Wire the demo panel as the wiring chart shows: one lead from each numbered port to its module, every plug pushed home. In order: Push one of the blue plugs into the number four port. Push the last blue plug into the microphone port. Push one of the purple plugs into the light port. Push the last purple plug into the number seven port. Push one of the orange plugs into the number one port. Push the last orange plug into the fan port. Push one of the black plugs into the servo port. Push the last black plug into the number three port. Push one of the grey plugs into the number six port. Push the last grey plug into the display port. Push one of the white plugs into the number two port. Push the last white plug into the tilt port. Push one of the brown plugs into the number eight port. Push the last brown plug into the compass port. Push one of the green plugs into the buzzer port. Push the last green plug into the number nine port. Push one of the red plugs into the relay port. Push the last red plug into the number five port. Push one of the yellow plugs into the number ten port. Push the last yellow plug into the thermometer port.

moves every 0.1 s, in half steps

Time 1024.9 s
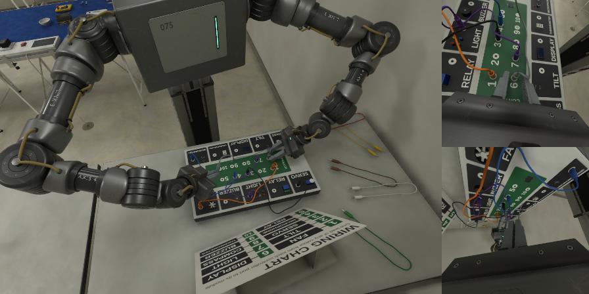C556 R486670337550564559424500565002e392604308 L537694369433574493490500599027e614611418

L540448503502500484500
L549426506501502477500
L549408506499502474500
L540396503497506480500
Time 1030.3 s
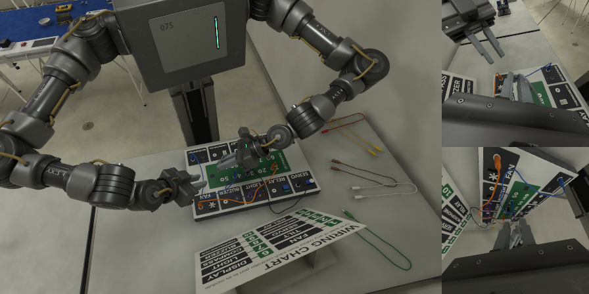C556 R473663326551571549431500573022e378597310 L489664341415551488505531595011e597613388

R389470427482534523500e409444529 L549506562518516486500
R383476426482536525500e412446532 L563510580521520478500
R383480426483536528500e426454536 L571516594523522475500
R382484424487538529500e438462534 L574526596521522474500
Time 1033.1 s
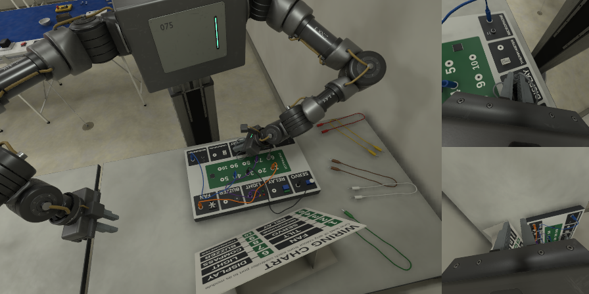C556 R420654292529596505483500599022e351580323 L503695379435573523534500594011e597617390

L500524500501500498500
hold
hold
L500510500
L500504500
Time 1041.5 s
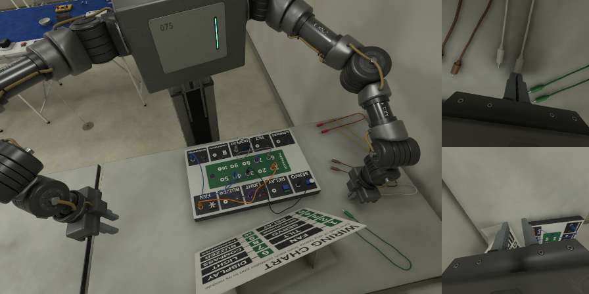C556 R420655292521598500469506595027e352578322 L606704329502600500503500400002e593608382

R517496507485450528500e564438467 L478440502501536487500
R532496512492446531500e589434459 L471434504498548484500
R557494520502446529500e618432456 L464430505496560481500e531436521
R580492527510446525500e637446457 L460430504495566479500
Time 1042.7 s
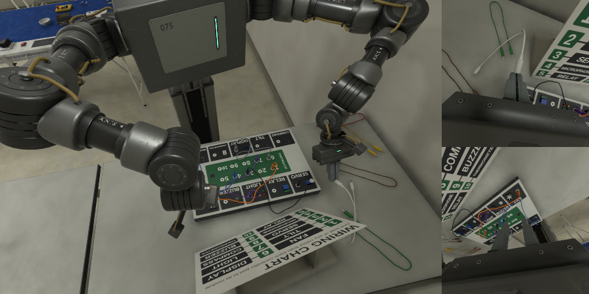C556 R481649312501592539401496511027e424561309 L579673331514585449403501475002e611586402

R627496537519462452500e541542499 L449488504465566495500
R626500534513466445500e530542499 L451486505466564500500
R626502534506470440500 L458484503468558505500
R625502532499472437500 L463486501472550506500
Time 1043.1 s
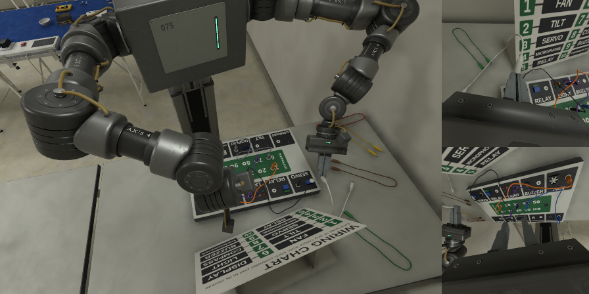C556 R508649319524584549407534487027e432569309 L569671332487571431402500518002e619594420

R624502529489474434500 L472490500479538505500
R624502529479478432500 L483494500486524503500
R626502530470482433500 L492498499492512503500
R624502529461486435500
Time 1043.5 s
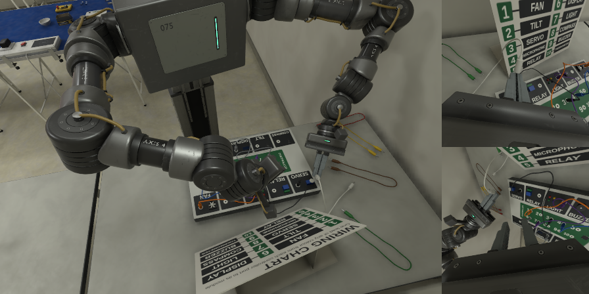C556 R534650326553573543436568464027e435580309 L566669332475564428406501533002e620597427

R613510525454490441500
R600522518452492447500e529546509
R578534509456496459500
R554538500464500471500
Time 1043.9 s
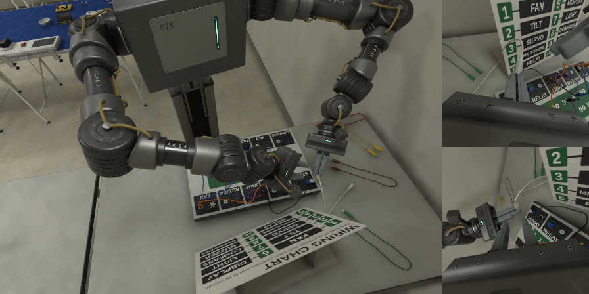C556 R554655329574563525463569438027e442589311 L566670332475564428406500533002e620597427

R530534495473502481500
R513526494483502489500
R501516496
hold
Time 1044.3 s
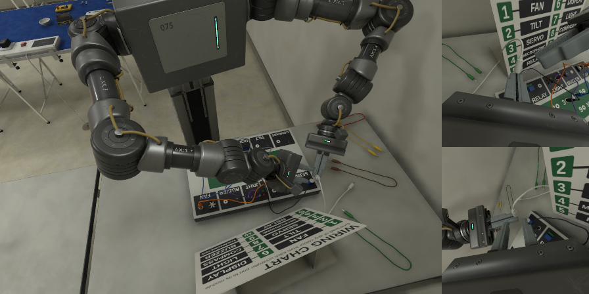C556 R557660329578560518467564431027e444595312 L566670332475564428406500533002e620598427

R499500497
hold
hold
R509504499
R518508498
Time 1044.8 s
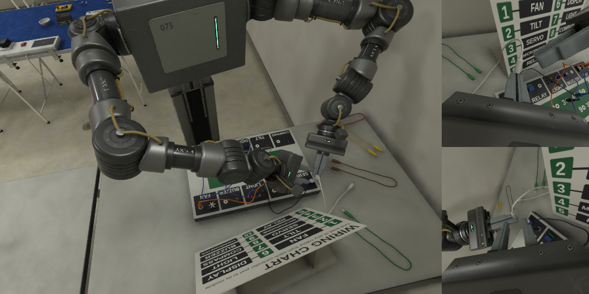C556 R558660328578560518467564431027e444595313 L566670332475564428406500533002e620597427

R530514499
R539518498
R535516499
R526510499
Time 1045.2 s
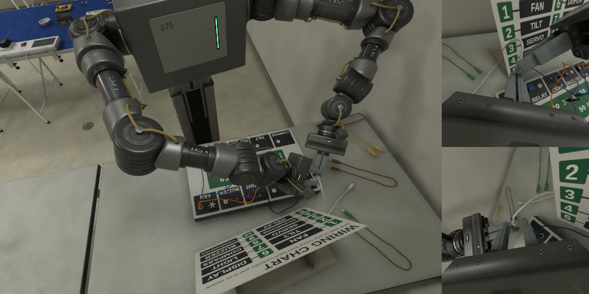C556 R565664328578560518467564431027e451598316 L566670332475564428406500533002e620597427

hold
R503502499
hold
R499500502501500498473
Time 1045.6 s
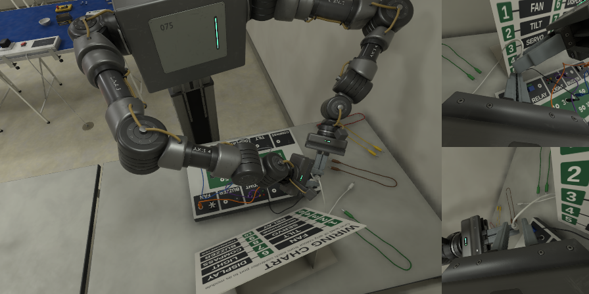C556 R566664328578560518467564431027e453599318 L566670332475564428406500533002e620597427

hold
R500500500
hold
hold
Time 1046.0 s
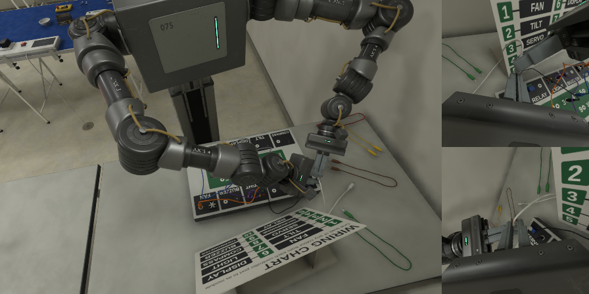C556 R566664328578559518467565431011e452600317 L566670332475564428406500533002e620598427

hold
hold
hold
L499500502500500500520
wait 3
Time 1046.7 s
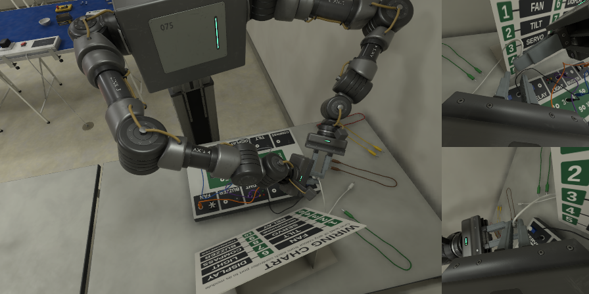C556 R566664328578559518467565431011e452600317 L566670332475564428406500533022e620598427

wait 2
L501496503
L502494507
L509490514503502499500
L522486521508504497500
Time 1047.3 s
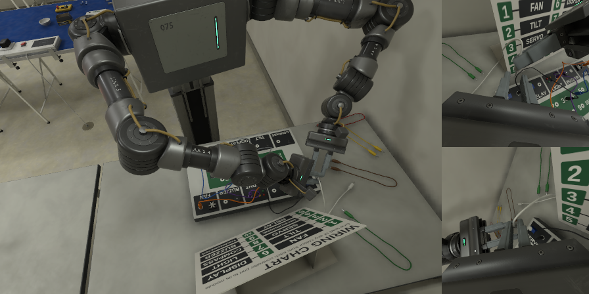C556 R566664328578559518467565431011e452600317 L567669334475565428406500533022e620597429

L540488524517510494500
L558496527528518487500
L579512524537524482500
Re500498500 L593528519545528477500e491452447
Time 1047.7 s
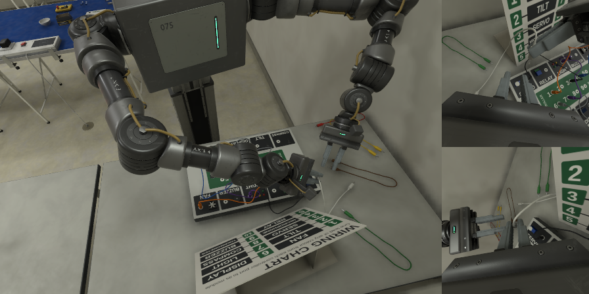C556 R566664328578559518467565431011e452600317 L579668339473578444410501544022e621589430

L601546516552530471500e480456413
L603558512552530466500e467468391
L598568512547530467500
L592574512541528467500
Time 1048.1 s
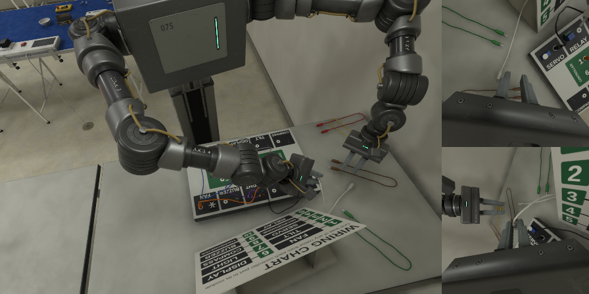C556 R566664328578559518467565431011e452600317 L599679342484596479422500562022e616583411

L581576512533522470500
L567568511525518475500
L546554507515512482500e473544459
L526538504e486534480
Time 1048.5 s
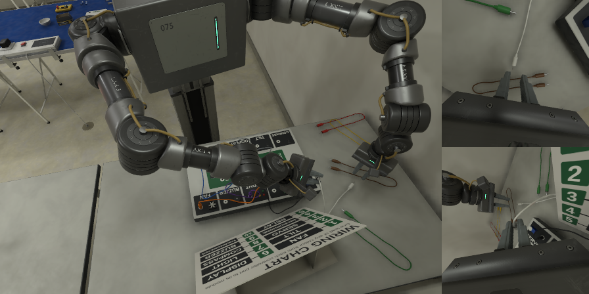C556 R566664328578559518467565431011e453599317 L613693344498600499431500572022e608589396

L513524505504502495500e491520490
Le495508496
hold
hold
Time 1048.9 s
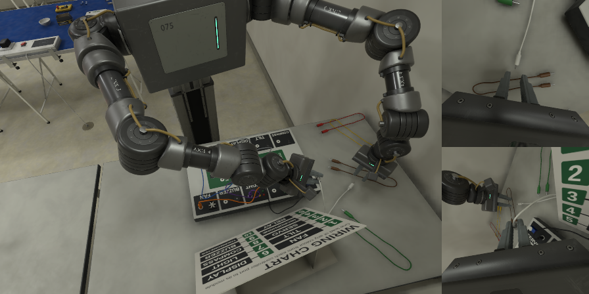C556 R566664328578559518467565431011e453599317 L615696345500600501431500573022e607592395

hold
L500500500
hold
L500508500
L499520502
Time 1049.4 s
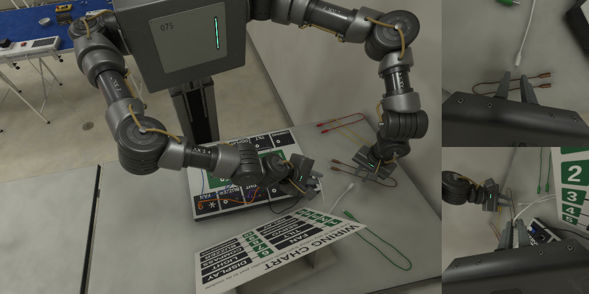C556 R566664328578559518467565431011e453599317 L615697345501600501431500573022e607592395

L499534502497500501500
L502544501
L501544503
L500534500500498500500
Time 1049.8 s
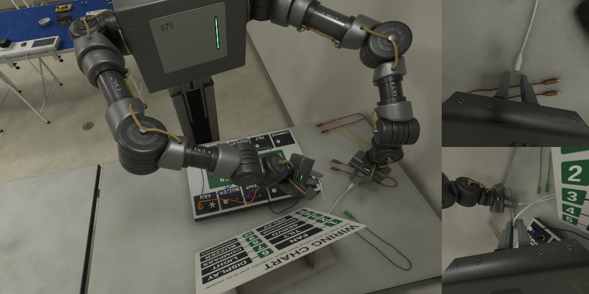C556 R566664328578559518467565431011e453600317 L615706345500600500431500573022e606598394

L500522500
L498514499
L500508500
hold
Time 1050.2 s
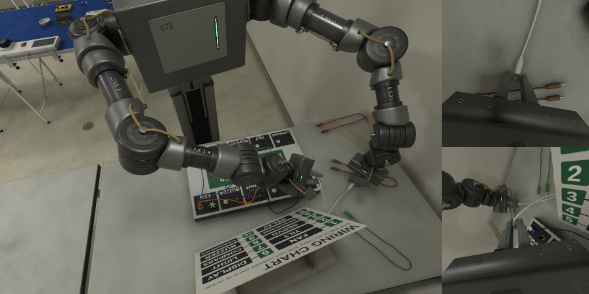C556 R566664328578559518467565431011e453599317 L615709345500600500431500572022e604601393

hold
L500498500500500500478
hold
hold
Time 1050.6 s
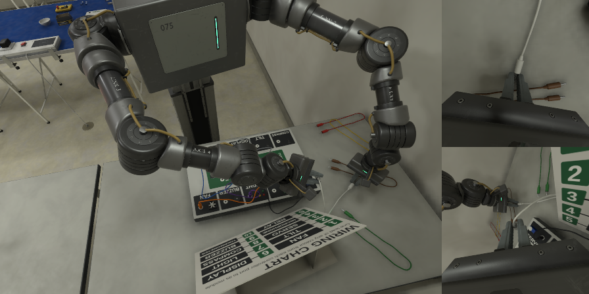C556 R566664328578559518467565431011e453600317 L615709345500600500431500572003e604601393

hold
hold
hold
R487500506494494500500 L498492499
R472500513487488501500 L498482499500502500500
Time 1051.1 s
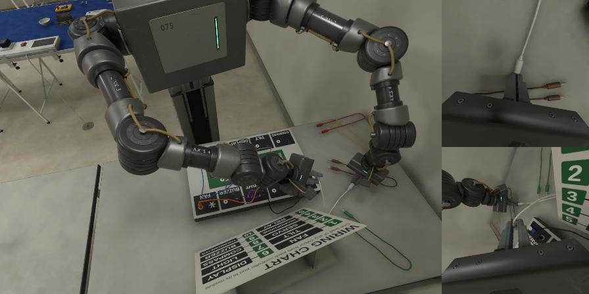C556 R565664328578560519468564430011e452599317 L615708345500600500431500572002e605600393

R447502520477478499500 L493462497497504501500
R429504528468468498500 L483442493497506503500
R408506537462458498500 L470422488495510507500
R395506543456452498500 L459406484492512510500
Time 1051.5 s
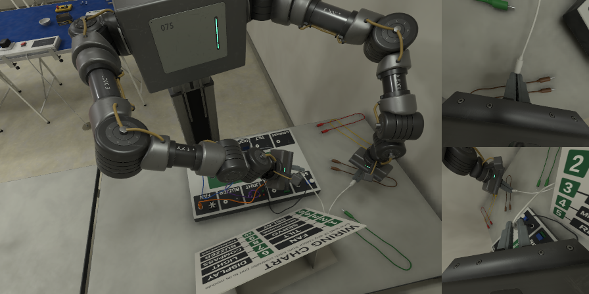C556 R551665334574563521486546412011e443593312 L612697343498600497434501575002e608592396

R390510545454450497500e450446479 L446400479490516513500
R390514545456448498500 L435402475489520517500
R397522544460450497500 L422414468487524523500
R405530540465454497500e452502486 L413428464483528528500
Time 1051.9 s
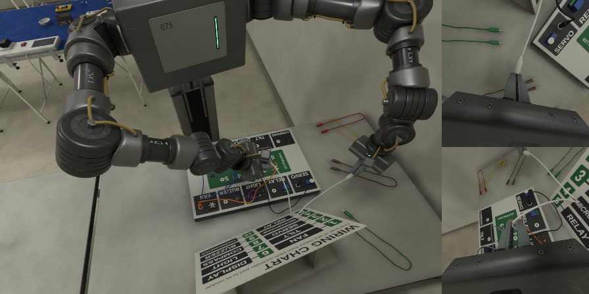C556 R529668343567569526520516403011e433584308 L599677338485598490445500584002e611581401

R423536532471464497500e458518488 L410446461484528530500
R441538524479472498500e464532493 L415460465487524529500e498494495
R464532516489484500500e474532496 L434476472489518522500e495496492
R479524509496492500500e484530498 L456486481492512516500
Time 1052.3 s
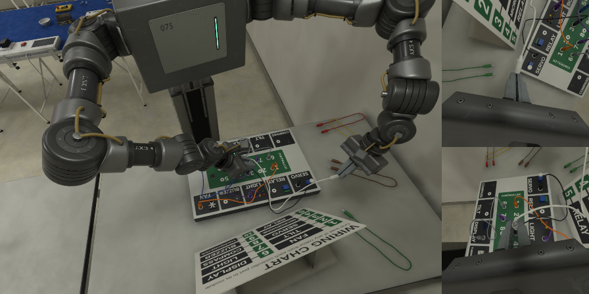C556 R516675349563573528540500408011e425589306 L582668331465593484460501592002e610579400

R492514503e489522500 L478496491496506509500
Re496510500
R500500500
hold
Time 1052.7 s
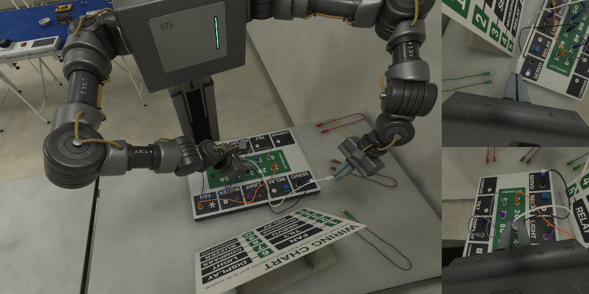C556 R515677349562573528541500409011e424592306 L579668330461591484463500593002e610580399

L501496498
hold
hold
hold
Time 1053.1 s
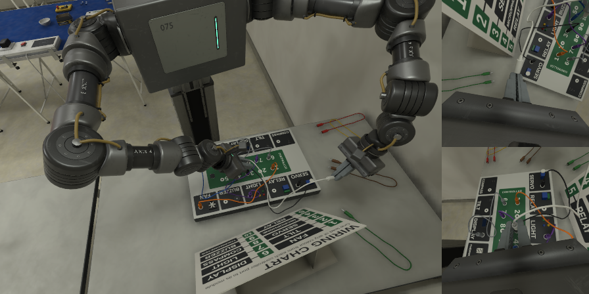C556 R515677349562573528541500409011e424592306 L579668330461591484463500593002e610580399

hold
R500500500
R507502503
R522502511
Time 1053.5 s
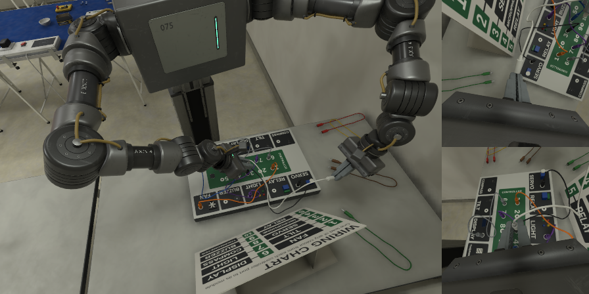C556 R515677349563573528541500409011e424592306 L579668330461591484463500593002e610580399

R540504520
R558508527
R562516528
R553524525e557520520
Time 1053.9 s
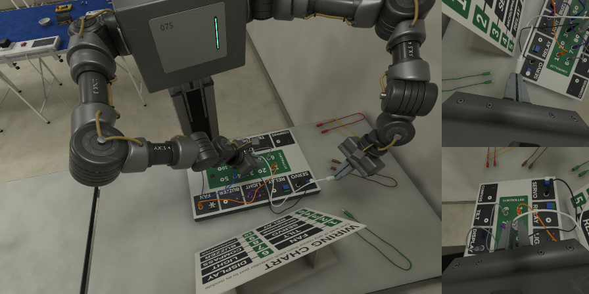C556 R526679354562573528541500409011e435595309 L579668330461591484463500593002e610580399

R535536516
R515548506
R502550501
R498542499
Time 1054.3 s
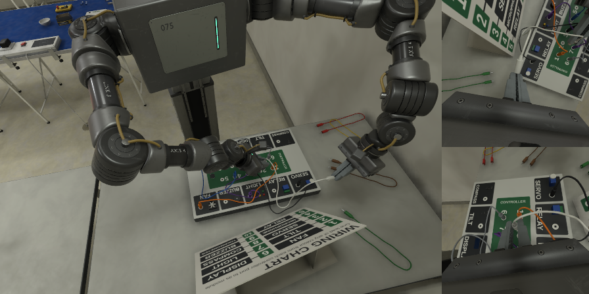C556 R530688356562573528541500409011e440602312 L579668330461591484463500593002e610580399

R496528499
R493514497
R486504492
R476500489
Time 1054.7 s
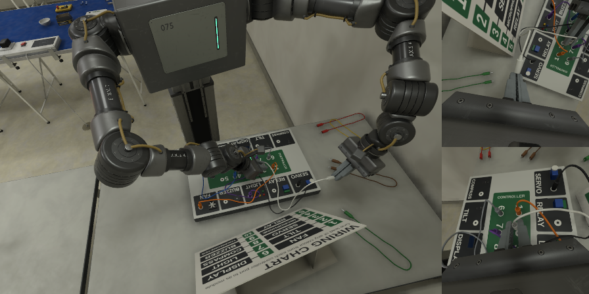C556 R529692355562573528541500409011e439606312 L579668330461591484463500593002e610580399

R475498486
R479498488
R486498492
R496498499
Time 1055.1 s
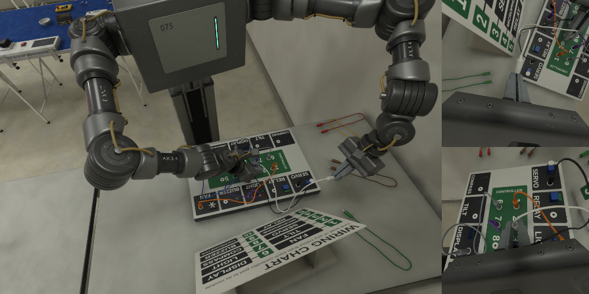C556 R525692353563573528541500409011e435605311 L579668330461591484463500593002e610580399

R505498504
R512498507
R512498509
R509500505
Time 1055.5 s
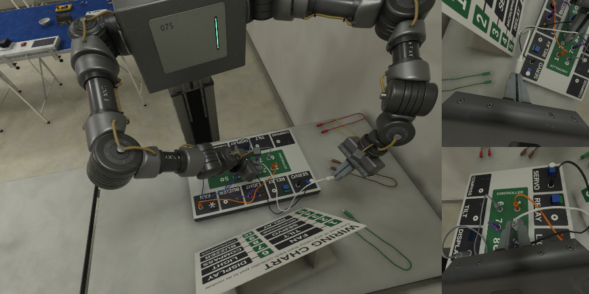C556 R527692354562573528541500409011e437605311 L579668330461591484463500593002e610580399

hold
R502500501
R500504500
R499510502
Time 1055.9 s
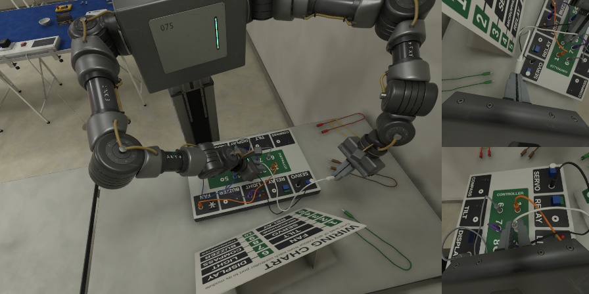C556 R527692354562573528541500409011e437605312 L579668330461591484463500593002e610580399

R499516502
R500522500
R500526500
R500524500
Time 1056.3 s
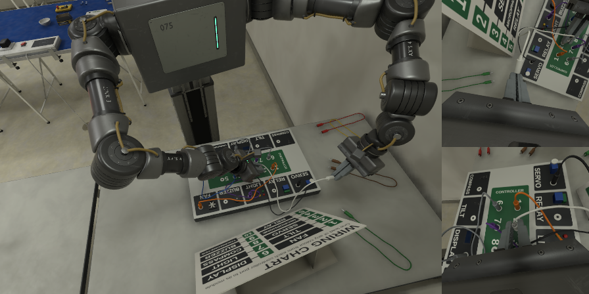C556 R527695354563572528541500409011e437608312 L579667330461591484463501593002e610580399

R500524500
hold
R500512500
R500506500e504498501
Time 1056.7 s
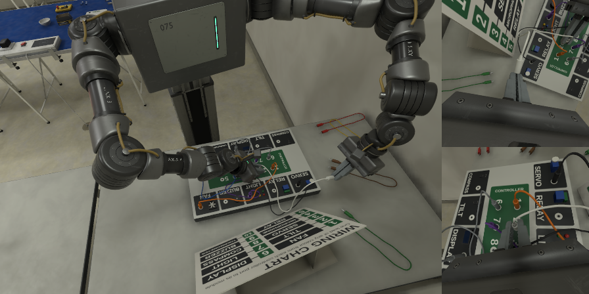C556 R527696354563573528541500409011e437609313 L579667330461591484463501593002e610580399

R500502500e506494500
hold
hold
hold
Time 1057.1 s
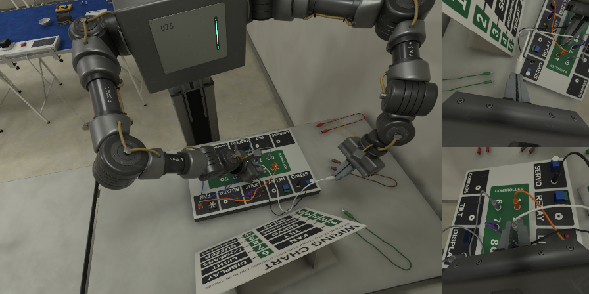C556 R527696354562573528541500409011e438608313 L579668330461591484463500593002e610580400

hold
R500500500500500500516
hold
hold
hold
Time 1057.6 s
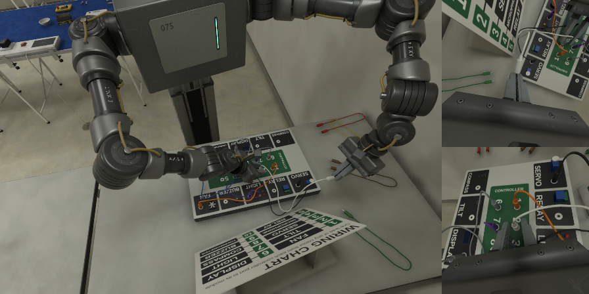C556 R527696354562573528541500409027e438608313 L579668330461591484463500593002e610580400

hold
R496496499
R490488494
R478470489498500506500
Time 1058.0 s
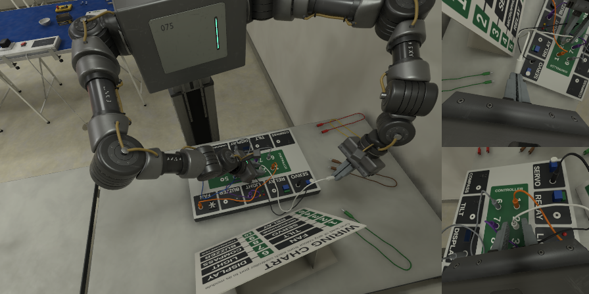C556 R526694354562573528541500409027e437607312 L579668330461591484463500593002e610580399

R465452484495500513500
R456428481492504521500
R452412481492510527500
R456400481498522527500e503374499
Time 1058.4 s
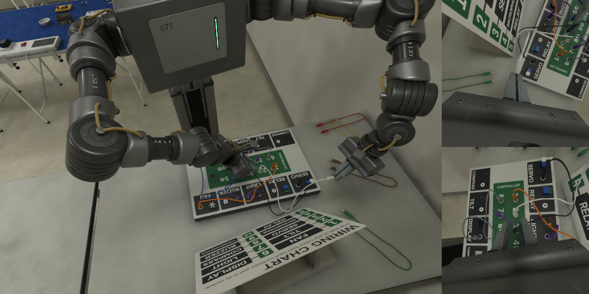C556 R517678350552583521536501407027e435589309 L579668330461591484463500593002e610580399

R467396485507534520500e491388501
R488404491517546507500e477422499
R511412494524558492500e471456497
R532434495529562486500
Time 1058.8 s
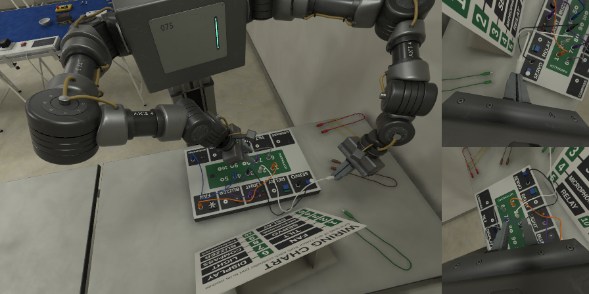C556 R516659348557581513501515401027e431572309 L579668330461591484463500593002e610580399

R552450494533564483500
R566468496533562481500
R575476495532562478500
R579484494531560476500
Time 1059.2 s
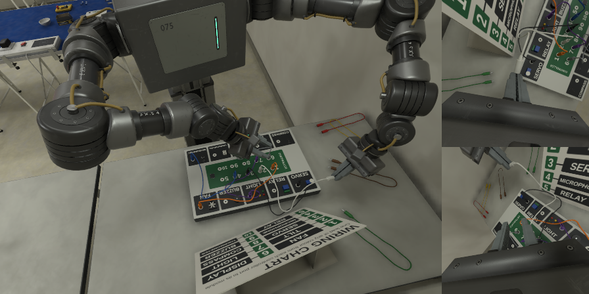C556 R530652346571570502462540417027e434576309 L579668330461591484463500593002e610580399

R581488491532558472500e541550510
R581490484533558470500e541558516
R583494481533558470500
R589500477534558468500
